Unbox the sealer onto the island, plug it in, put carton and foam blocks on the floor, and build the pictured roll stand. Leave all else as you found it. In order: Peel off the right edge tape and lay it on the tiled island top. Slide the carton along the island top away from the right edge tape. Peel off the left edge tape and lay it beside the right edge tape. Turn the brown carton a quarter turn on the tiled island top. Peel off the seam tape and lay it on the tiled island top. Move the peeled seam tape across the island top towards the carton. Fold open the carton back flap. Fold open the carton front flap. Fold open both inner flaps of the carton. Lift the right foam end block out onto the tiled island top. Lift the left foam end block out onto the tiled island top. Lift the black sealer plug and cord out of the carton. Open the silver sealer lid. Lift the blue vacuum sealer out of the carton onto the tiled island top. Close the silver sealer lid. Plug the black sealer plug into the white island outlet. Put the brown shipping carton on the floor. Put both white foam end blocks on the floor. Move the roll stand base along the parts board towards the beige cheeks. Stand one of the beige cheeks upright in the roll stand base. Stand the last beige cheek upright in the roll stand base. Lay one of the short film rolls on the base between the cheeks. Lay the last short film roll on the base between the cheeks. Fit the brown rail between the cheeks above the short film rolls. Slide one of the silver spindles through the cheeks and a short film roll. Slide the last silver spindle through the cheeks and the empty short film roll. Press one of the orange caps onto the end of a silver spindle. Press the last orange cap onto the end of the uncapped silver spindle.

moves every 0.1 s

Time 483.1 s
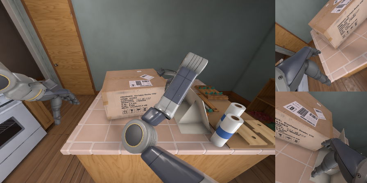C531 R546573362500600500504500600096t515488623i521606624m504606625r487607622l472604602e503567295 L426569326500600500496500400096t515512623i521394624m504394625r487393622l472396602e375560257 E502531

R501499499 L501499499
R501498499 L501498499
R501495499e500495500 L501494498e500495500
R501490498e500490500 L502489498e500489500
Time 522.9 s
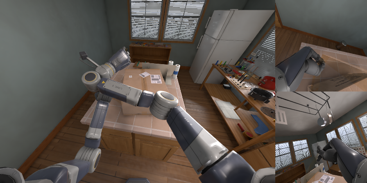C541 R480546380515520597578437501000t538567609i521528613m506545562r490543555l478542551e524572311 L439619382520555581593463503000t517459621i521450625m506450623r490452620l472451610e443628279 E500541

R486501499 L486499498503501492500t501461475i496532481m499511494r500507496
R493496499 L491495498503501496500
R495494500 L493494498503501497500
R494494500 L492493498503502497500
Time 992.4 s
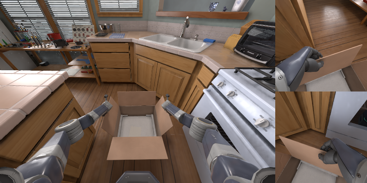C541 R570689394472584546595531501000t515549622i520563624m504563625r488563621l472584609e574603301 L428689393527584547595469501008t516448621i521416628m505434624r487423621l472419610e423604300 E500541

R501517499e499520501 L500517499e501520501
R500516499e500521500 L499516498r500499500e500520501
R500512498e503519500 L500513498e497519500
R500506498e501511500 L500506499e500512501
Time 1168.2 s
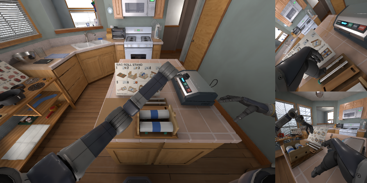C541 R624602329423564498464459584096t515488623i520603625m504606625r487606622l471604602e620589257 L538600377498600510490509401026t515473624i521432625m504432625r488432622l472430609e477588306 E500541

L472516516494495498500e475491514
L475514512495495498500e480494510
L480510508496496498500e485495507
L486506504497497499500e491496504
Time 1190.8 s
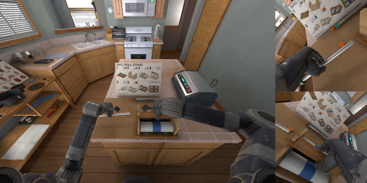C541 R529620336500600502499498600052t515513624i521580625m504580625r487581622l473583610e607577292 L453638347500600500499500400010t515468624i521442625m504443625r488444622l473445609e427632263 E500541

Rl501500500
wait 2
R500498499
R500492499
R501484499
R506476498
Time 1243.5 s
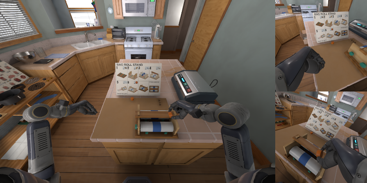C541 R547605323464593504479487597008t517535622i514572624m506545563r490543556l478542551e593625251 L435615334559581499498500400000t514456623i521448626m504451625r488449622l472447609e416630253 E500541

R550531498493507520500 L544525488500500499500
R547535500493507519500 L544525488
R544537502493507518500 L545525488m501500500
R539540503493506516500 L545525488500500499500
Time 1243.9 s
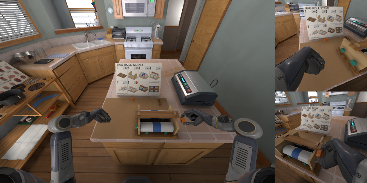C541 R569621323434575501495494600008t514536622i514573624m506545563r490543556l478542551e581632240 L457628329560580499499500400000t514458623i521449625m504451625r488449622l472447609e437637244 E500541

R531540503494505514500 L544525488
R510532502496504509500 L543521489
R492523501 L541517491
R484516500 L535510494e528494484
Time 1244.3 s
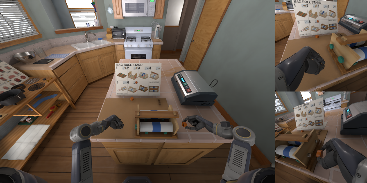C541 R575636324423564501501500600008t514536622i514573624m506545563r490543556l478542551e574634239 L477638325561579499499500400000t514458623i521449625m504451625r488449622l472447609e458636233 E500541

R485510499500500499500 L529504497
R491505499 L523500499
Rt505537480i513442465 L518500499
L509500499
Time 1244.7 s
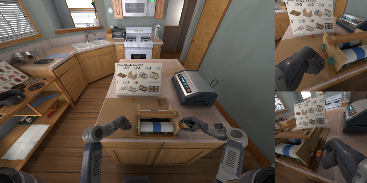C541 R571639324423564501501500600008t514536622i514573624m506545563r490543556l478542551e570635239 L488639324561579499499500400000t514458623i521449625m504451625r488449622l472447609e463634229 E500541

L502499499i500503500
hold
hold
hold
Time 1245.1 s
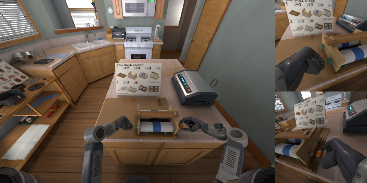C541 R571639324423564501501500600008t513535622i514572624m506545563r490543556l478542551e570635239 L489639324561579499499500400000t514459623i522449626m504451625r488449622l472447609e462634229 E500541

Lt501498500
hold
R498499499t506538478 L498500499
L497500499
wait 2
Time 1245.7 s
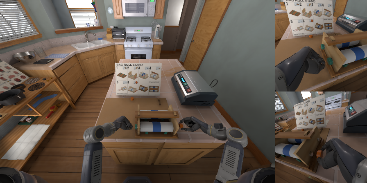C541 R571639324424564501501500600008t513535622i514572624m506545563r490543556l478542551e570635239 L488639324561579499499500400000t515458624i522449626m504451625r488449622l472447609e462634229 E500541

hold
R495500497500500503500 L503499499
R491500495500499505500 L507499499
R491499496 L508500499
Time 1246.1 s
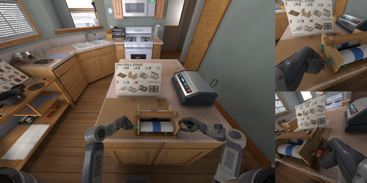C541 R568639323421561500500500600008t513535622i514572624m506545563r490543556l478542551e568636239 L490639324561579499499500400000t515458624i522449626m504451625r488449622l472447609e462635229 E500541

R493499497500500501500 L506500499
R493500498 L504500499
R493499499 L503500499
R494499499
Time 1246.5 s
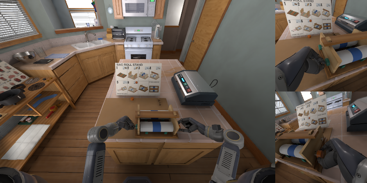C541 R566639323420561500500500600008t513535622i514572624m506545563r490543556l478542551e565636239 L492639324561579499499500400000t515458624i522449626m504451625r488449622l472447609e462634229 E500541

R495500499
R495500499t508538479 L500499499
R495499499
R496499499
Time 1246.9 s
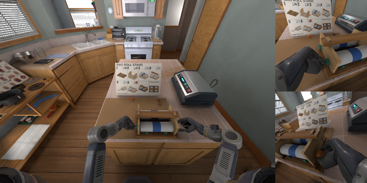C541 R564639323420561500500500600008t514535622i514572624m506545563r490543556l478542551e563636239 L493639324561579499499500400000t515458624i522449626m504451625r488449622l472447609e462635229 E500541

hold
hold
L500499499
R496499499 L502499499
R493499499 L505499499
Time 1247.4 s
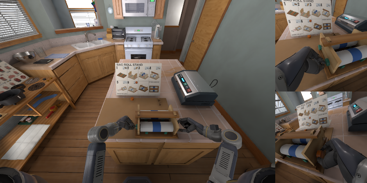C541 R564639323420561500500500600008t514535622i514572624m506545563r490543556l478542551e563636239 L493639324561579499499500400000t515458624i522449626m504451625r488449622l472447609e462635229 E500541

R491500499 L508499498t500498499
R490500499t508538478i513444466 L509500498
R489500499 L511500497
R489500499 L511500497i500499500
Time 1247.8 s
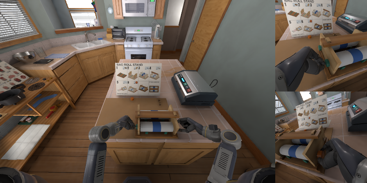C541 R563639323421561502502500600008t511535622i514571624m506545563r490543556l478542551e561637239 L493639325560580500500500400000t514460624i521452625m504451625r488449622l472447609e461635229 E500541

R488500499 L512500496
Rt511541475i511447471 L513500496
R488501498 Lt501497499i501498501
R488501498 L513501495
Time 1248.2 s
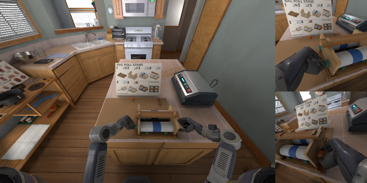C541 R562639323421561502502500600006t507537621i514572624m506545563r490543556l478542551e561637239 L494639325560580501500500400000t513461624i520453624m504451625r488449622l472447609e461635230 E500541

Li502497501
R490501499
hold
hold
R489501499 L515500495
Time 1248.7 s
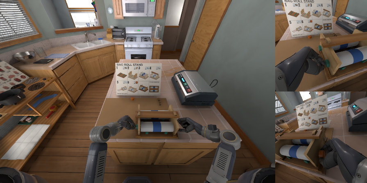C541 R562638323421561502503500600006t506538621i514572624m506545563r490543556l478542551e560637239 L494639325560580501501501400000t513461624i521453624m504450625r488449622l472447609e461635229 E500541

R486501499 L517500495
R483501499 L520500495
R482501498 L522500494t501497499i501495502
R481501498 L523500494
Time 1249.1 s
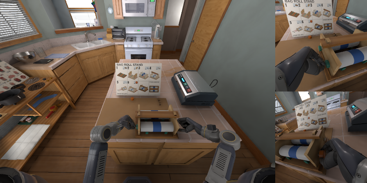C541 R562638323422562503504500600006t506538620i514572624m506545563r490543556l478542551e559637239 L494639326559581502502501400000t512462624i521455623m504450625r488449622l472447609e460635230 E500541

R480501499 L523500493i502494502
Lt502496498
R479501499 L524500492i502493503
hold
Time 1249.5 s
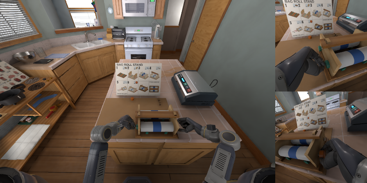C541 R562638323422562504505500600005t505538620i514572623m506545563r490543556l478542551e558637239 L494639326558581502502501400000t512463623i520456622m504451625r488449622l472447609e460635230 E500541

Lt502497499i502492503
hold
hold
Lt501497499i503492504
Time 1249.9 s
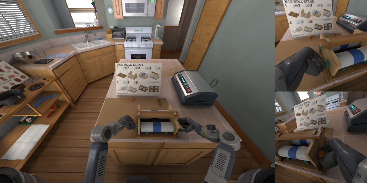C541 R562638323422563504506500600005t505538620i514572623m506545563r490543556l478542551e558637239 L494639326558581502502501400000t512463623i520456622m504451625r488449622l472447609e460635230 E500541

R478501498 L524500492i503491504
hold
hold
hold
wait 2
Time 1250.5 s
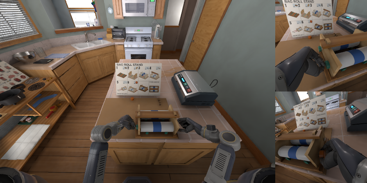C541 R562638323422563505506500600005t505538620i514572623m506545563r490543556l478542551e557637239 L494639326558581502502501400000t511464623i520457622m504451625r488449622l472447609e459635230 E500541

L524500491
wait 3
Li503489504
hold
hold
R477501499 Lt502497499
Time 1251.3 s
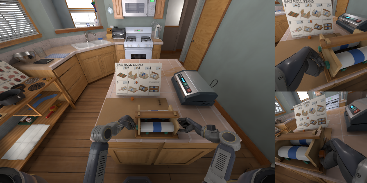C541 R562638323422563505506500600005t505538620i514572623m506545563r490543556l478542551e557637239 L495639326558581502501501400000t511464623i521458620m504451625r488449622l472447609e460635230 E500541

hold
L523500491499503496500
R478501498 L522500492
R482501498 L518500492t501497499
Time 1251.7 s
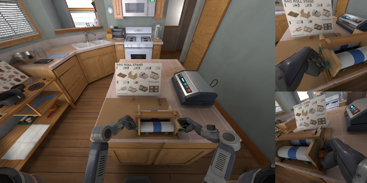C541 R562638323422563505506500600005t505538620i514572623m506545563r490543556l478542551e557637239 L495639326559581502501501400000t511464623i521458620m504451625r488449622l472447609e460635230 E500541

R486501499 L514500492
R490501499 L510500492
R494501499 L506500493
R498501500 L502500495
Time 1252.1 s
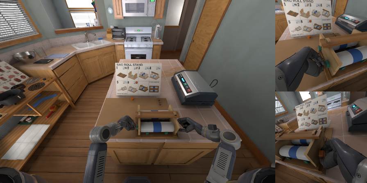C541 R562638323421561502503500600005t505538620i515573623m506545563r490543556l478542551e560637239 L494639325561580500500500400000t511463622i521454622m504450625r488449622l472447609e461635229 E500541

R500502500t511528486i507458484 L499501496t502488496i502498502m500503499
R499501500t502509497i501487498 L498501496500501498500t505470484i500510495m500508495
R498501501t498500500i499501500 L498501496500502497500t508458470i498520488m501513492
Rt498500499i499504499 L498500495499502497500t505470480i496511493m501512493
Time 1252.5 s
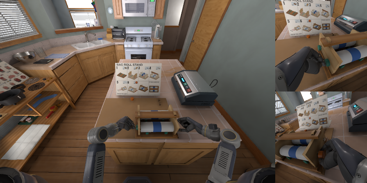C541 R563639324420561501501500600009t507535622i515572624m506545563r490543556l478542551e562637239 L493639323563578499498500400000t514442613i522459620m503453623r488449622l472447609e463634228 E500541

R498501500t498499499i499505500 L496500495499501498500t501492495i499503498m501507497
R499500501t499497499i499505500m500500501r500500501 L496500497500501499500t500503503i502501499m500504498
R500499501t505479502i500511501m500499505r500500503l500499501 Lt498510507i503497501m500502499
R499499501t509476503i501508501m500499506r500500504l501497504 Lt497517510i502491504m500498501
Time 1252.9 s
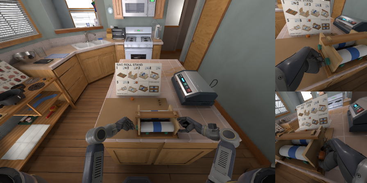C541 R563639325420561500500500600026t508522622i514583625m506544566r490543558l478541552e563636239 L492639322564577497496500400000t515440613i523457620m504453623r488449622l472447609e464634228 E500541

Rt508484503i501503501m500500506r500498506l501498506 Lt496523511i502488505m500496502
Rt504495501i500497500m500500506r500498505l500500504 Li501491503
R501500499500500501500i500496500m500500505r500499502l500500503 Li501494502
R506500499500499503500t501501500r500500502
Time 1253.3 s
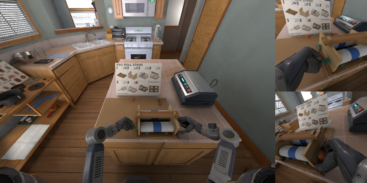C541 R563639325420559500500500600035t514512624i515581625m506544573r490541563l478540558e564636239 L492639322564577497496500400000t515444616i524450623m504453624r488449622l472447609e464634228 E500541

R511501500500498506500r500500502 Lt496518507
R514501500500497508500l501500501 Li502496502
R515501500500498509500r500499501 Lt496518506
R514501500500498508500
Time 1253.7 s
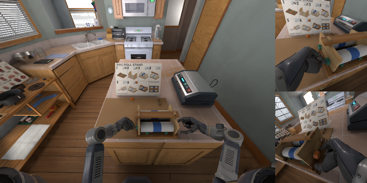C541 R568639325414550497497500600035t515512624i515581625m506544574r490541565l479540559e571635240 L492639322564577497496500400000t515445616i524450624m504453624r488449622l472447609e463634228 E500541

R511501500500498507500t500505500i500495500m500500501l500499501 Lt495517506
R506500498
R501500496501500501500t500505500i500495500
Rt500504500i500496500 Lt495521507i502494503m499495502
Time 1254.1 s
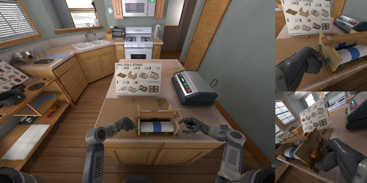C541 R572640324411545496495499600027t515518624i515575625m506544575r490540566l478539560e574634241 L492639322564577497496500400000t515446616i525449624m504453623r488449622l472447609e463634228 E500541

Rt500503500i500496500
Rt500504500i500496500
Rt500504500i500496500 Lt496509502i499499501
Rt500504500i500496500 Lt500502501i498500500
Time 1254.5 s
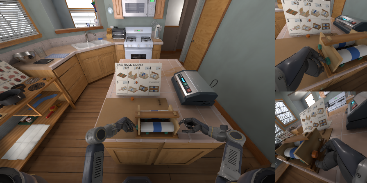C541 R572640324411545496495499600020t515522624i515571625m506544575r490540566l478539560e574634241 L492639322564577497496500400004t510466623i525446627m503448625r488449622l472447609e464634228 E500541

R499499499t500504500i500496500 Lt501500500i498501499m501501500
Rt500504500i500496500 Lt503492497i498507497m501503499
R499499499t500504500i500496500 Lt506472487i496518492m501509496
Rt500504500i500496500 Lt508459474i496525486m501513492
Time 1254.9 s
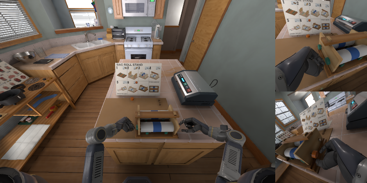C541 R571640324411545496495499600014t515526624i515566625m507544575r490540566l478539560e574634241 L492639322564577497496500400000t512458620i520452624m504451625r488449622l472447609e463634228 E500541

Rt500504500i500496500 Lt507465477i500522487
Rt500504500i500496500 Lt507474484i503517490m500509494
Rt500504500i500496500 Lt505483490i502512494m498508495
Rt500504500i501496500 Lt504490494i503506497m500506497
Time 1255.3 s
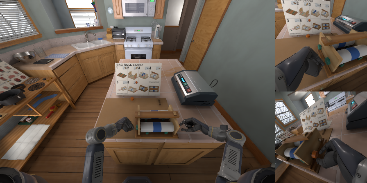C541 R571640324411545496495499600006t515532624i515561625m507544575r490540566l478539560e574634241 L492639322564577497496500400000t509455618i518453623m502450624r488450622l472447609e463634228 E500541

Rt500504500i501496500 Lt504497498i505502500m502503499
Rt500504500i501496500 Lt503505502i505498502m501500501
Rt500504500i500496500 Lt501511503i501494503m500499501
Rt500504500i500496500 Lt500509503i500495502
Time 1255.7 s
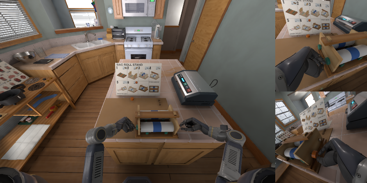C541 R571640324411545496495499600000t515536624i516557625m506544575r490540566l478539560e574634241 L492639322564577497496500400000t512460620i524451625m503450625r488450622l472447609e463634228 E500541

Rt500504500i500496500 Lt501495499i499503499m501503499
Rt500504500i501495500 Lt504472487i497516492m501509495
Rt500505500 Lt508458474i496525485m502513492
Rt501510497i502489496m500500499l500500499 Lt507467479i500521487m501511493
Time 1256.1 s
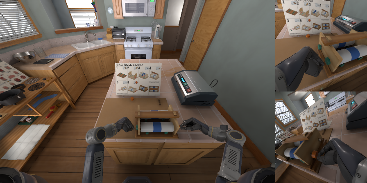C541 R571640324411545496495499600000t515540625i517552626m506544575r490540566l478539560e574634241 L492639322564577497496500400000t511455619i518454623m503450625r488450622l472447609e463634228 E500541

R497498498t503529486i506470485m500500497r500501498l501501498 L500500502t507475485i503516491m502509495
R496497497t502521491i504479491r500500497l501501497 L501501504t505484490i501511495m500508496
R496498498t501510496i502489496m500500497r500500497 L501501503t503492495i503506498m498506497
R496499498t501502499i501497499m500500497r500500497l501500498 L501499501t504499498i505502500m500503498
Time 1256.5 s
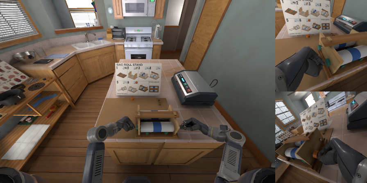C541 R570639324411545496495499600000t514541624i517551626m506544571r490540563l479540557e573634241 L493640324564577497496499400000t511455618i522453624m503450625r488450622l472447609e461635229 E500541

R495499498m500500497r500500497l500500498 L501499499t502506502i505498502m500501500
R496499499m500500497r500500497l500500498 L501499499t500511503i501494502m500499501
Rr500501498l500501498 Lt500509503
Rl500501499 L501500499t502495499i500501500m501502499
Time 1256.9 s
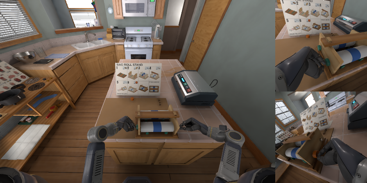C541 R569639324411545496495499600000t515540624i517551626m507544567r490541560l479540554e572635241 L493639324564577497496500400000t512465621i523452624m503449626r488450622l472447609e461635229 E500541

Ri501497499r500501500 Lt505472487i498513493m501508495
Rl500500501 Lt508458474i497522487m502513492
Rt500503498m500500501 Lt507466478i500521487m501511493
Rr500500501 L499499499t507475484i503516491m502509495
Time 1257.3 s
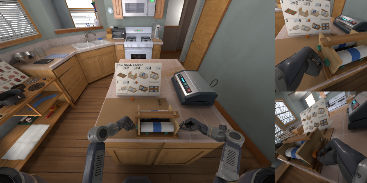C541 R569639324411545496495499600000t515540624i518552626m507544568r490541560l478541555e571635241 L494640324564577497496500400000t511454618i519454623m506449625r488450622l472447609e461635229 E500541

R497499499 L501499499t505483490i502512495m500508496
R494499499 L503499499t504491494i503506498m498506497
R492499499 L505500499t503498498i506503500m500503499
R490499498 L509499498t502506501i505498501m500501500
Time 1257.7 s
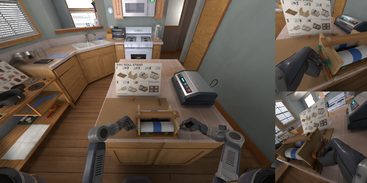C541 R569639324411545497496499600000t514539624i518550625m506544568r490541561l478541555e571635240 L494640325563577498497500400000t511456618i522456623m504450625r488450622l472447609e460635229 E500541

R486500498 L513499497t501510503i502491503m500499501
R483500498 L515499496t501508502
R482500497i500501500 L516498495
R481501497 L518498494i504486505
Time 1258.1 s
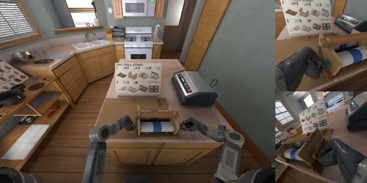C541 R569639324411546499498499600000t514538624i517548624m507544568r490541561l478541555e569635240 L494640325562578499498500400000t510466620i520462621m504450626r488450622l472447609e459635230 E500541

R480501497t501505498 L518499494
Ri501502501 L518499493m500501500
R479501497t501505498i501503501 L519498493m500501499
Rt501504498 Li505484506
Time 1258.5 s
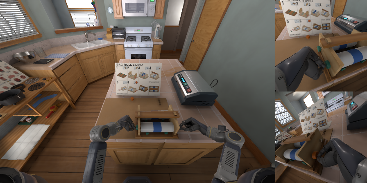C541 R569639324411546499499499600000t514537624i518547624m507544568r490541561l478541555e569635240 L495640325562578499498500400000t509467620i520463620m504450625r488450622l472447609e459635230 E500541

R478501496 L519499492t502501501
Ri500504502 Li505483507
Rt500505499i500505502
Li505482507
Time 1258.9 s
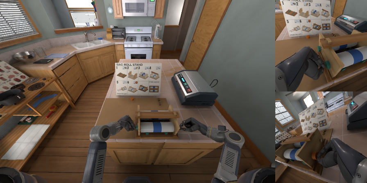C541 R568639324411546499498499600000t514536623i518546623m507544568r490541561l478541555e569635240 L495640325562578499498500400000t509468620i520463620m504451625r488450622l472447609e459635230 E500541

Ri500506502
hold
Rt501504498 Lt502500500i505482507
Ri501506502
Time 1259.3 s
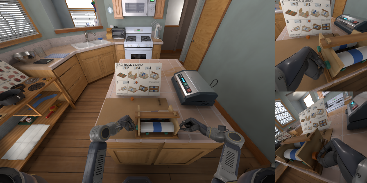C541 R568639324411546499498499600000t514536623i518546623m507544568r490541561l478541555e569635240 L495640325562578499498500400000t509468620i520463620m504451625r488450622l472447609e459635230 E500541

hold
Rt500504499i500507503
R483500497i500507503 L514499491
R488500496 L509499491
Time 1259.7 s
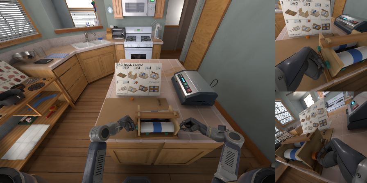C541 R568639324411546498497499600000t514536623i518546622m507544568r490541561l478541555e569635240 L494640325563578498497500400000t509467620i520461620m504451625r488450622l472447609e459635229 E500541

R493500497 L505499492
R498500498 L500500494t502498500i504487506m500501500
R505498499 L492500497t504476491i502501500m501506497
R514495500i501503501 L483500499t507462481i499513492m501511494
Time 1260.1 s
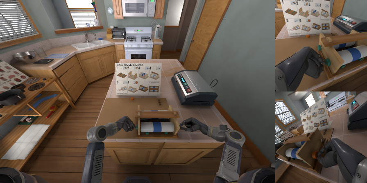C541 R571638324411545496495499600000t514539622i519553625m507544568r490541561l478541555e572635241 L492640324564577497496500400000t513457617i524455624m504452624r488450622l472447609e460635230 E500541

R521487500t500498500i499503501m500500501l501499501 L474494500t505475487i496511493m501505496r499497500l500497500
R523478500t500487502i497514503m500500503r500500502l501499502 L471485500t501499499i501494501m499495499r499490500l499491501
R520475500t500478502i497523501m500500505r500498503l500499504 L474479500t502520505i505476505m497482502r500483500l499486500
R514477499t501480501i498521499m500500505r500498503l500499504 L479478500t501526506i505474505m499482501r501489499l500488500
